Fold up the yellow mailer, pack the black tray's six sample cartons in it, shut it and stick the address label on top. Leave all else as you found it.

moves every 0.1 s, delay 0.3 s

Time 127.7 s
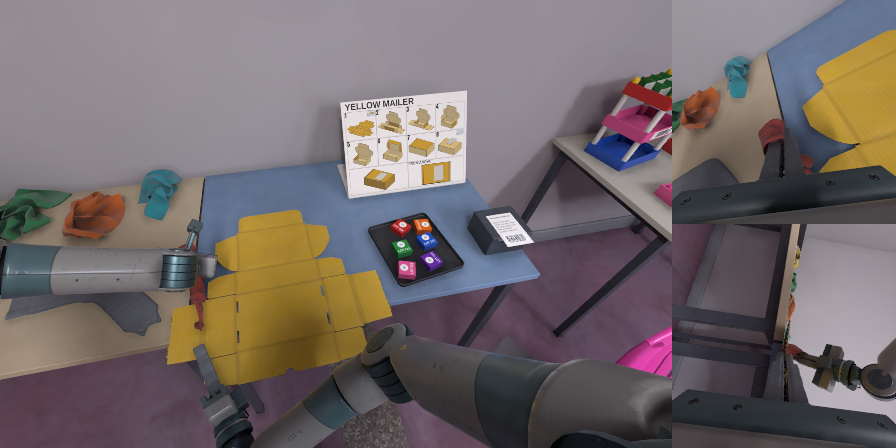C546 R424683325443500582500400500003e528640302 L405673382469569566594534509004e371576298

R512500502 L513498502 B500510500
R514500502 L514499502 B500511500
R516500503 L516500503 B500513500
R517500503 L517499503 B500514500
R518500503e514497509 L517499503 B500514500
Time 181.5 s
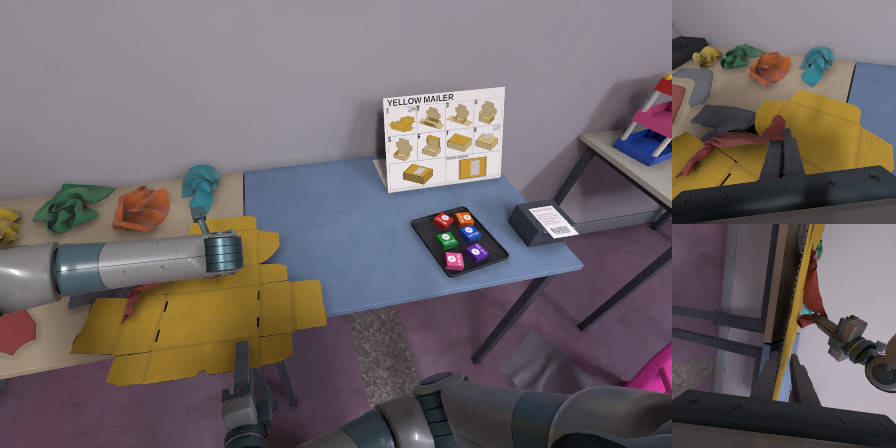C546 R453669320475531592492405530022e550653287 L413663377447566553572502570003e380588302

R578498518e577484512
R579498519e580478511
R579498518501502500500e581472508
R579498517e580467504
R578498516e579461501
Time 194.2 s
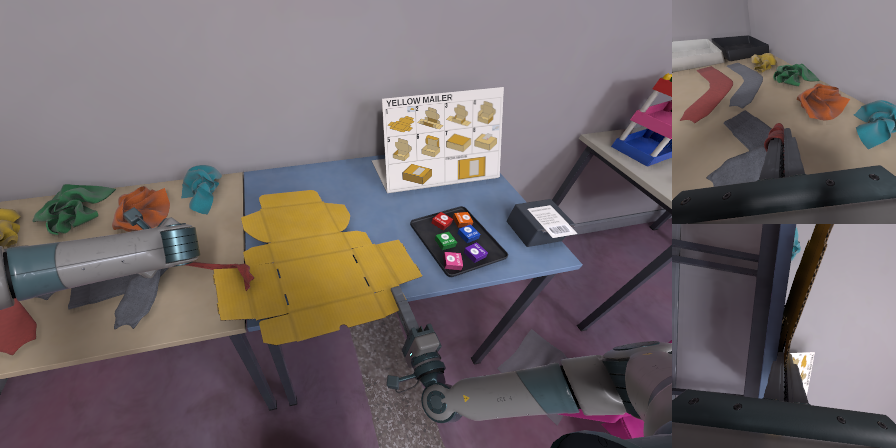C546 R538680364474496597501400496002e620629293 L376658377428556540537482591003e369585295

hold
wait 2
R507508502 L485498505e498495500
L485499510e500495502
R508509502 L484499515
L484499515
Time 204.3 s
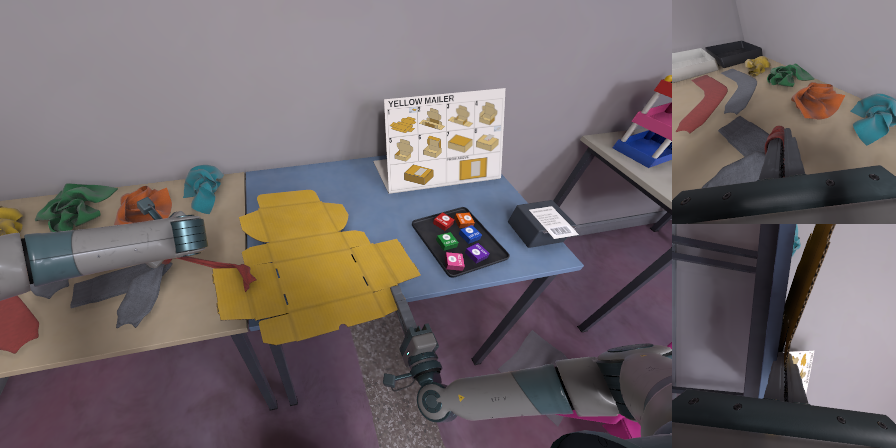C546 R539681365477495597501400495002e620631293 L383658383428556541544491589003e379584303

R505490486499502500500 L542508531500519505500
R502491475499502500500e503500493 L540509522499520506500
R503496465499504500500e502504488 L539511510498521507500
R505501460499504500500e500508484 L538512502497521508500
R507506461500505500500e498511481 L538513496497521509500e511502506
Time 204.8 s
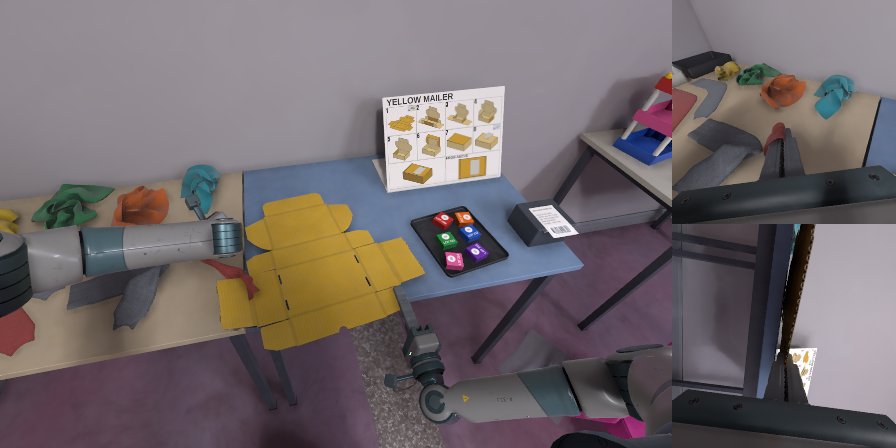C547 R539679362479499598500400499002e621629290 L400662393433553553561498579003e387586307

R507509463500505500500e496512481 L538512494497520509500
R506510470500504500500 L533509495497517508500
R505508478500503500500 L524507495497513506500
R503505487 L513504497
hold
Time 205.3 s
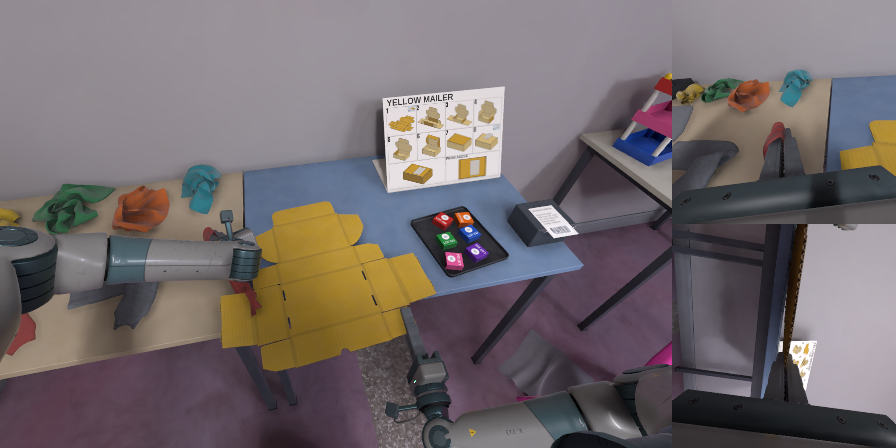C546 R543680345487501599500400500002e621634281 L419667395448547571584512554003e394588311

L501500499500501500500
hold
L500499499
hold
R499499499500501500534 L504499495
L511498487
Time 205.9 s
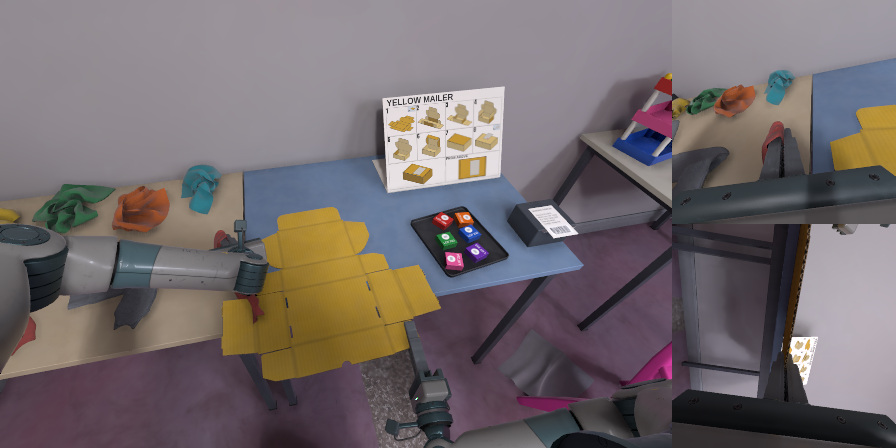C546 R544682341489501599499400501002e621635279 L424669395452546575587516546003e395588311

R497499501500499500500 L514498485
R492500506500496500500 L509499489
R482500513500493500500
R470500519500489500500
R459499517500489500500e486502520
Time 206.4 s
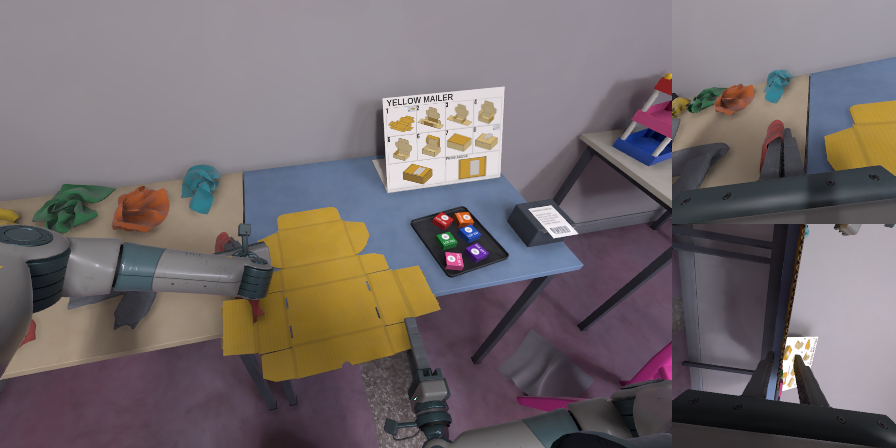C546 R543682342488501599499400501036e620635280 L428669391452546575587516546003e396589312

R451499507500491500500e477509516
R443499496500494500500e467518509
R436499488e457524503
R430499486500498500500e450527501
R427498485500498500500e445527500
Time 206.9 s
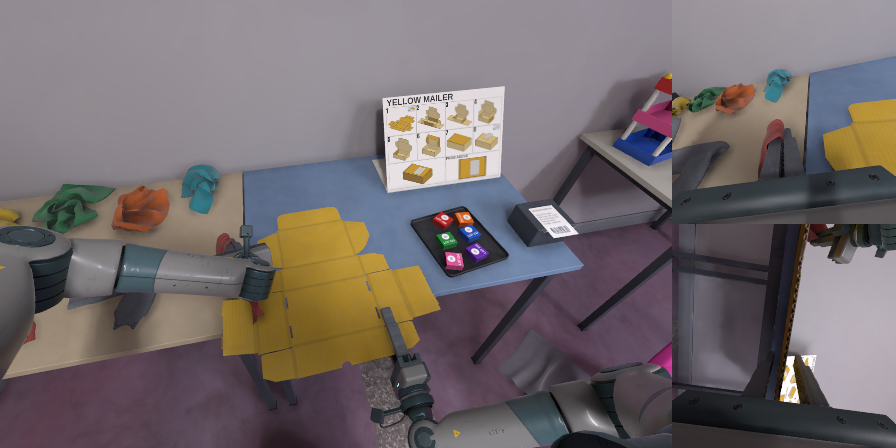C546 R525682347475500597500400500036e613637286 L428669391452546575587516546003e396589311

R427497485e444525498 L500499499
R429496484500498499500e443522497
R430496483e442519495
R429497483500498500500e440516494
R434498485e443513494
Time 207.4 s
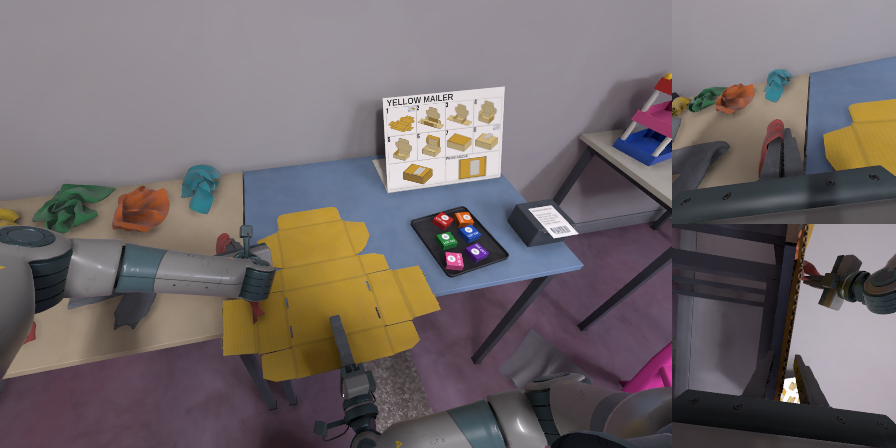C546 R493682340473500596499400500036e589649285 L428669391452546575587516546003e396589312

R444500489499498500500e451508495
R456500494
R464500498
R470500500
R474500501
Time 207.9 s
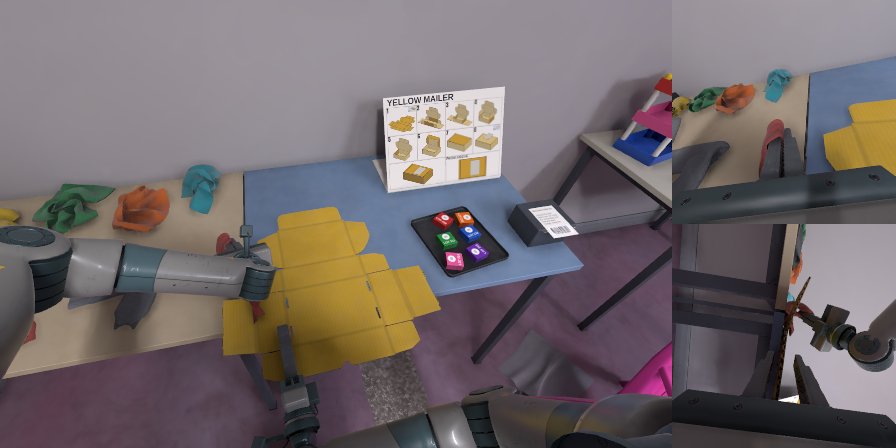C546 R468681335471500596499400500036e569654283 L428669391452546575587516546003e397589312

R482500501500500500464
R490500500
hold
hold
R501499499
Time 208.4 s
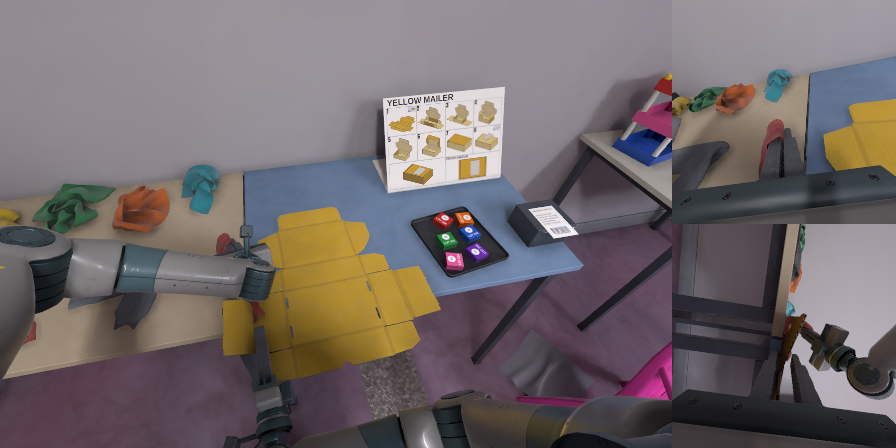C546 R456682335471500596499400500003e555655281 L428669391452547575587516546003e397589312

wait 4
R502499499
hold
hold
R501500500
hold
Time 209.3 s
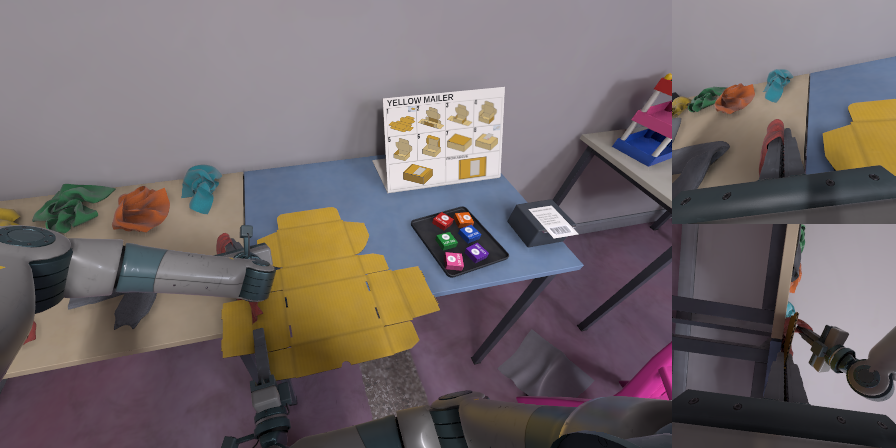C546 R456682335471501596499400500003e556655281 L428669391452546575587516546003e397589312

hold
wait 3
R501495500503501501500 L502493506501503503500
R501491502506503502500 L504488512501505506500
R502486504511506503500 L506483518502507508500
R502483507515507503500 L507482519502507509500
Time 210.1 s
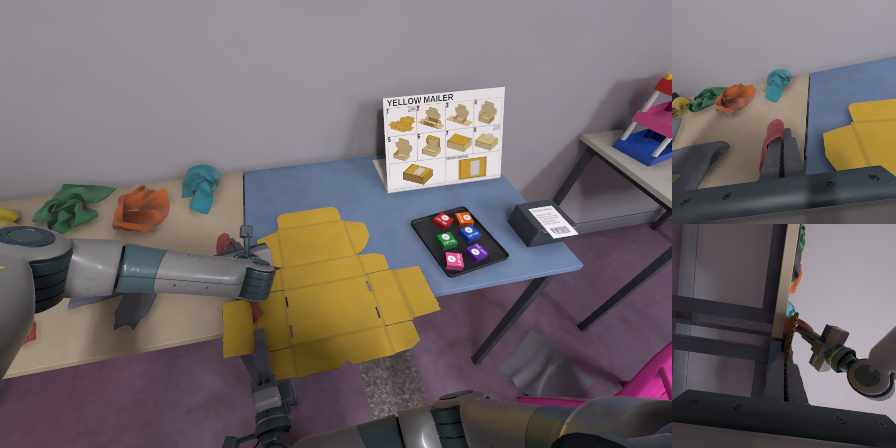C546 R456682335471500596499400500003e555655281 L428669391452546575587516546003e397589312

R500485513518505504500 L507481520502507509500
R499488520519503504500 L506482519502507509500
R499491523518501503500 L505483520502508508500
R499493521515500502500 L505483520502508508500
R499500515509500501500 L506482519502508509500
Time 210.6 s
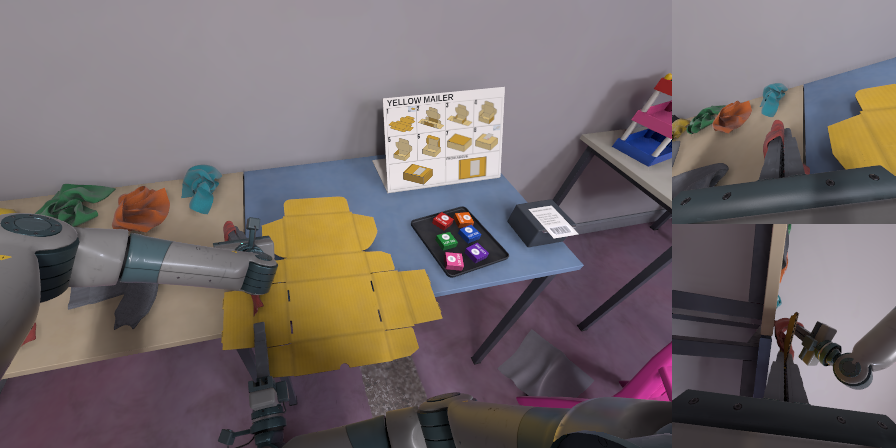C546 R456676339478480596504402480003e546654281 L430662399455539580589526538003e400584315

R500505509 L507482518502507509500
R500508505 L507482518502507508500e505495504
R500507503 L506483519502507508500e502500501
R500507503 L501484523e500500500
R500507503 L496484528501503503500e503497502
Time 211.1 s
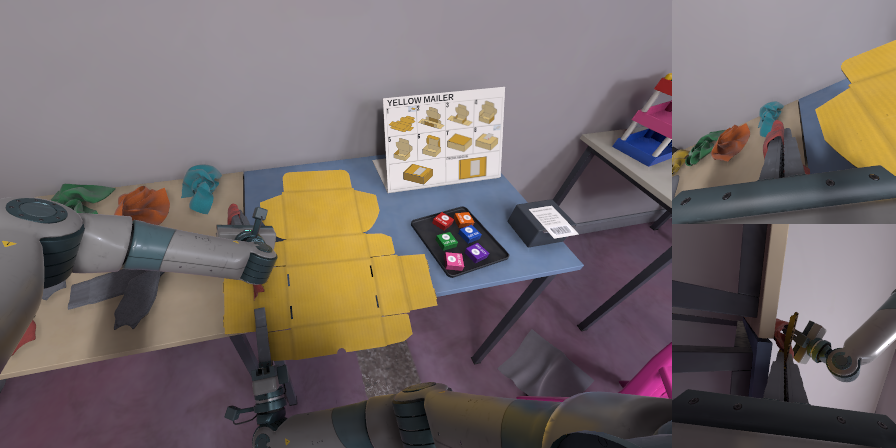C546 R456676347480464591507407464003e539652283 L433655408460531586589537528003e403580317

R500509503 L491485532e505494504
R500511504500500500500 L490488534
R500512504 L489488535
R500512505 L489487534
L490488529
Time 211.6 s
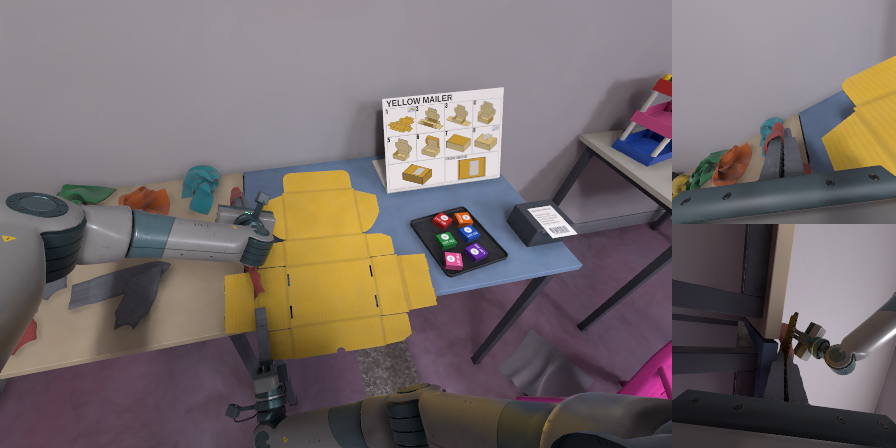C546 R455677348480463591507407464003e536652284 L432649419463527589588542525003e403579319

L491490524
L491490521
L491489521
L490488522
L490487523
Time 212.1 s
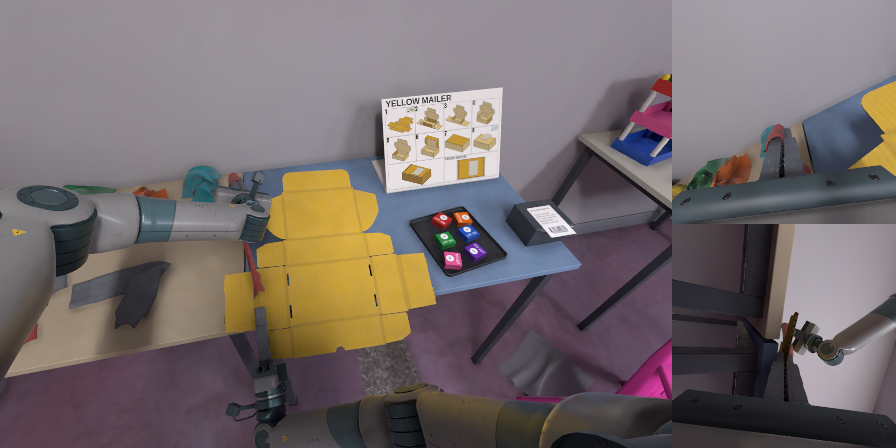C546 R454677349480462590508407463002e535652284 L428645432462527589588541525003e406578322

L489487524
L488486525
L487486526
L486486526
L487487524
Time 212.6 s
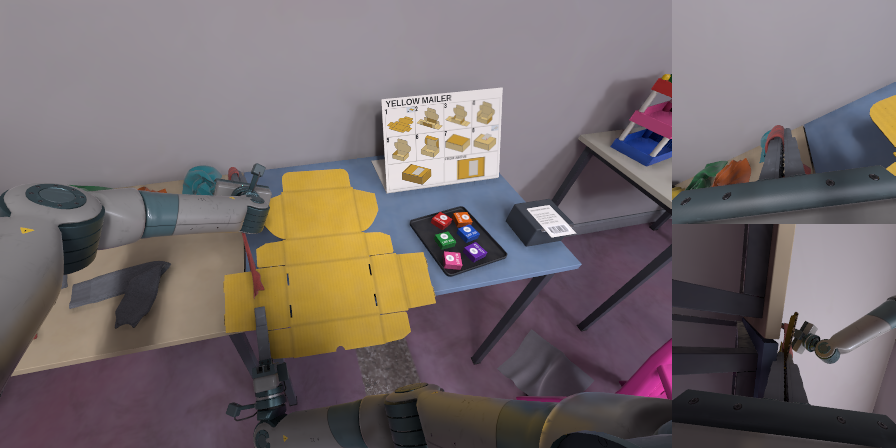C546 R454677349479462590508407463002e535652285 L427643436462527588588540526003e409578323

hold
hold
hold
hold
hold
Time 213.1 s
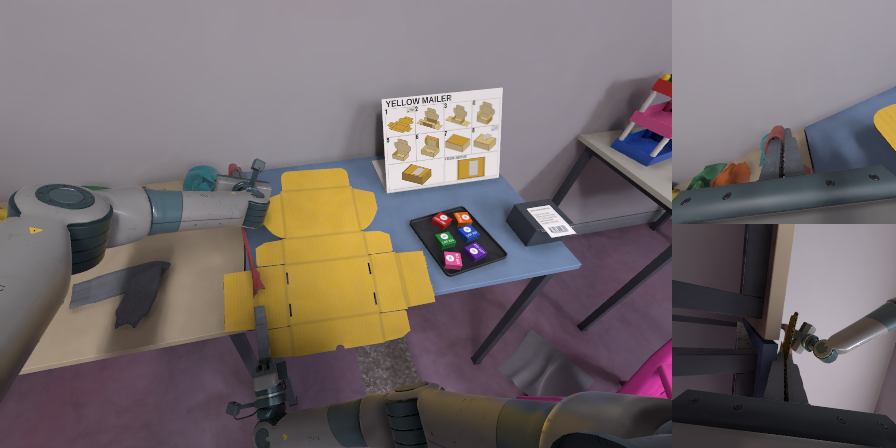C546 R454677350479463590508407463002e535652285 L427643439462526588588540526004e410579323

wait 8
R501514503 L486486521
R501516504 L486485523
R501517504 L485484525
R501518505 L485484526
hold
L484485527
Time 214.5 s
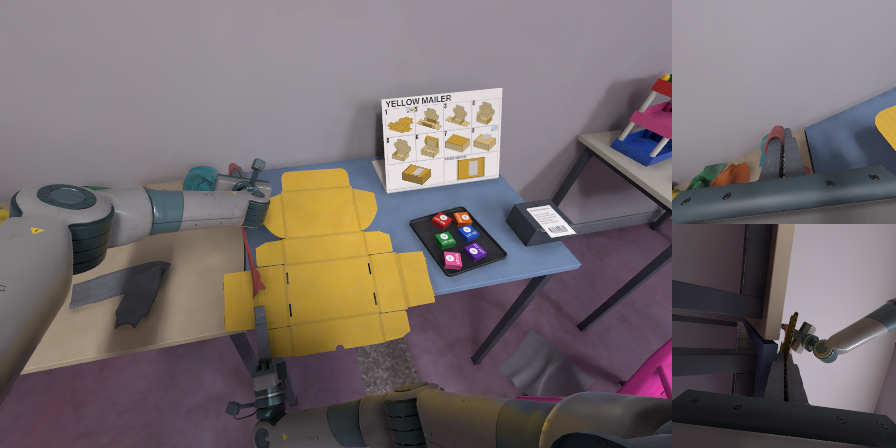C546 R454677350479463590508407463002e534652286 L427642440461526588588540526004e411579324

L481482537
L478477547
L478477546
R498503504499500499500 L498505504499500500500
L500510498
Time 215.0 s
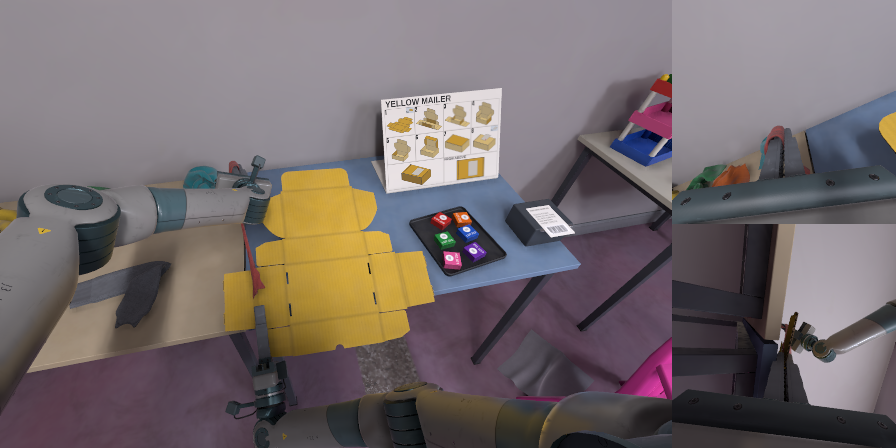C546 R454677351479463590508407463003e534652286 L426641444461526588588539527004e414580325

hold
R498502503 L492493513
hold
hold
hold
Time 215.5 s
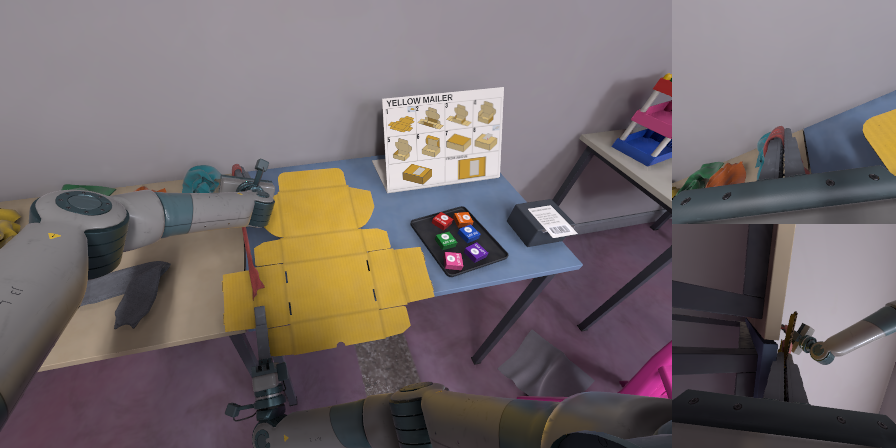C546 R454677349479465591507406466003e537652284 L428645441460526588588538529004e415582322

hold
hold
hold
hold
hold
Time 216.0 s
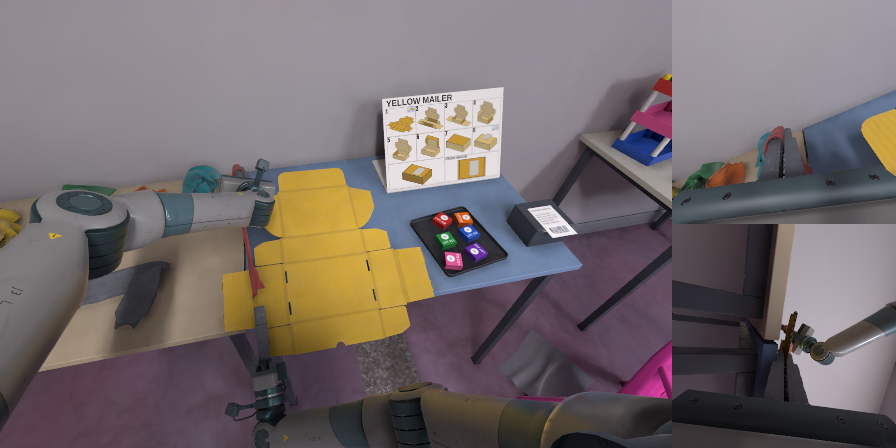C546 R454677349479465591507406466003e537652284 L428645441460526588588538528004e415582322

hold
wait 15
Re490495508
Re488492515
Re486490518
Re485490518
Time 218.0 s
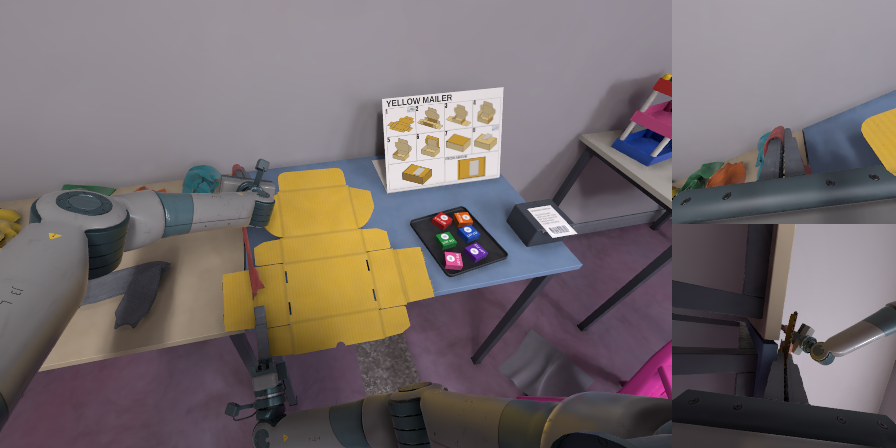C546 R454677349479465591507406466003e537652284 L428645441460526588588538528004e415582322

Re484489517
Re482488518
R498505504503499500500 L491489513499502501500
R497509505e479497499 L489485515
R497515507503500501500e477499489 L486481518498503502500
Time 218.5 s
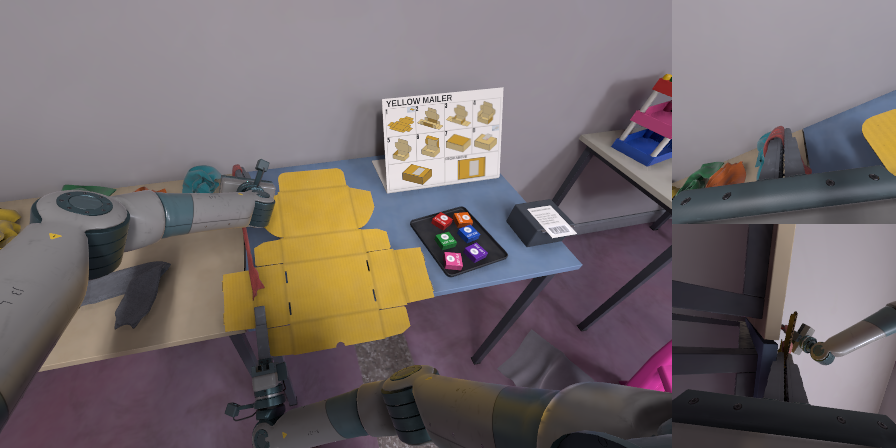C546 R454677349480465591507406466003e533648293 L428645441460526588588538529004e415582322

R498520508503500501500e473500484 L484479521
R498522509 L481479524497504502500
L480480527497504502500
R497504505499500499500 L498510505499500500500
hold
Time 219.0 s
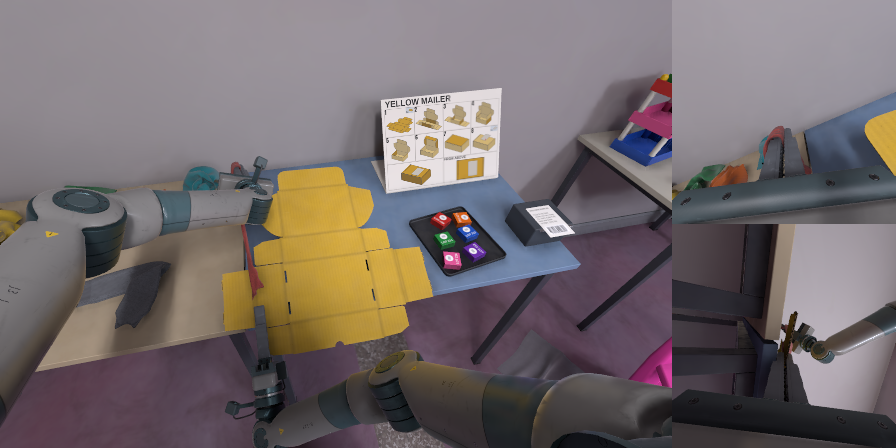C546 R453677351480462590507407463002e528646296 L427642443461525588588539528004e413581324

hold
hold
L493491508499501500500
hold
hold
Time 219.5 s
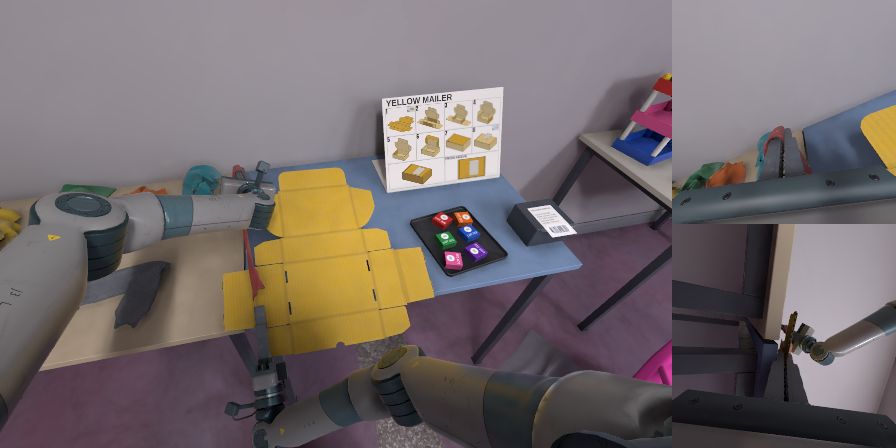C546 R454677349480465591507406465002e531646296 L429645440460525588588538528004e414582322

hold
hold
hold
hold
hold
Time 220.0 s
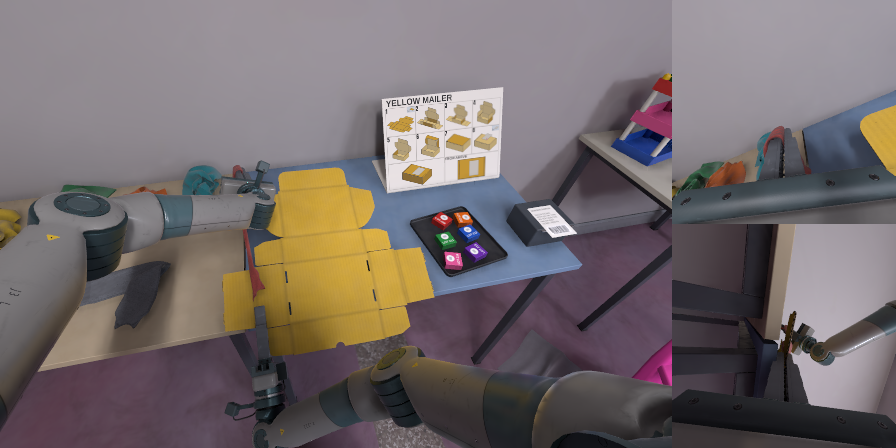C546 R454677349480464591507407465003e530646296 L429645440460525588588538529004e414583322

hold
hold
hold
hold
hold
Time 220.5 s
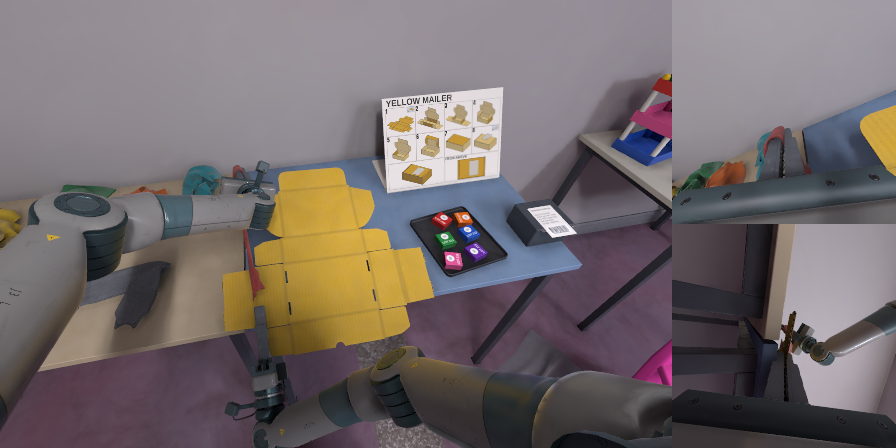C546 R454677349480464591507407465003e530646296 L429645440460525588588538529004e414583322

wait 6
L494488505500501501500
L495482500503501502500
L496473495506501502500
L498467491508501503500
L499461488510501503500e483483499
L500458486512501504500e485483499
L500456485513501504500e486484499
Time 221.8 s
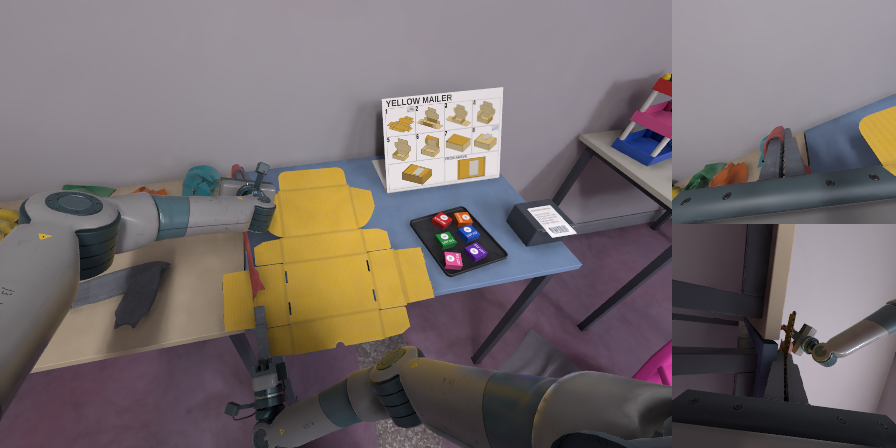C546 R454677349480464591507407464003e530646296 L429640437460520589588537531004e410580322

L500456484514501504500e486486498
L500457484513501503500e488487499
L500460485512500503500
L498466488509500503500
L497472492507500502500
